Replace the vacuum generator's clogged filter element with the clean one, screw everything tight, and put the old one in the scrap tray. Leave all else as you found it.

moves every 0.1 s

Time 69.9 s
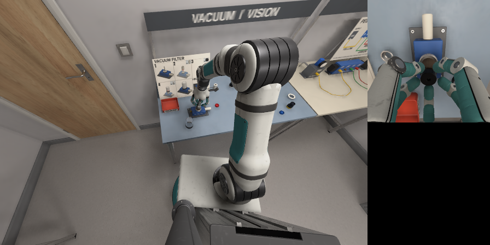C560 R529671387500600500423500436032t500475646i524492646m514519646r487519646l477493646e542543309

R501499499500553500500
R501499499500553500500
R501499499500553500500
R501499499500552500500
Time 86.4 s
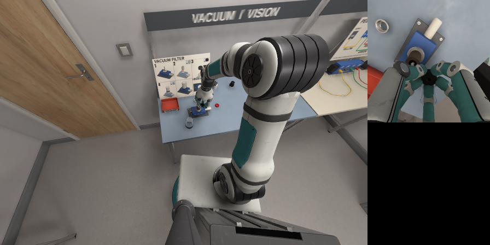C560 R534664378500600501483501402021t500481647i518494646m511516646r489515646l483494647e545538301

R522514462500513500500
R519525467500513500500
R516530473499512500500
R514529477499511500500
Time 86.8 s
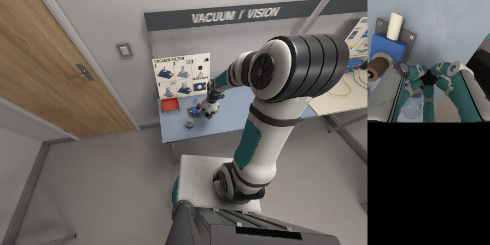C560 R542675365500600500465500407021t500481647i518494646m511516646r489515646l483494647e547536297

R511528483500508500500
R507528489500505500500
R504527494i488503493m495490494l513503493
R502524497
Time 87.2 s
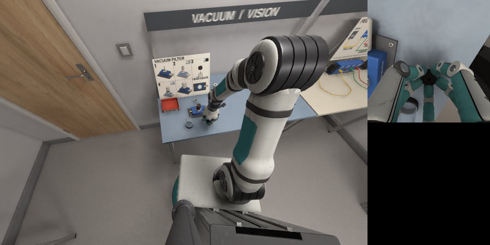C560 R544687361500600499458499409021t500481647i518494646m512515646r489515646l483494647e548539304

R501519498501500500500
R500514499
R501510499
R501507499
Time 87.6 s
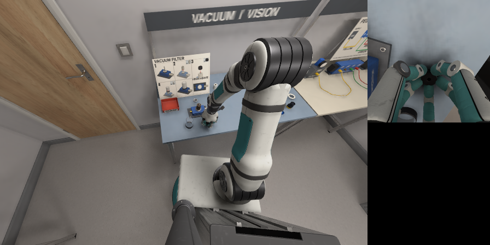C560 R544693361500600500458500409021t500481647i518494646m512515646r489515646l483495647e547542309

R501504499
hold
Rt500511495i487504493m493489494r508488493l514502493
Rt500512494i485505491m492487492r509487491l516502491
R501499499t500513493i483506490m491486491r510485490l518503490
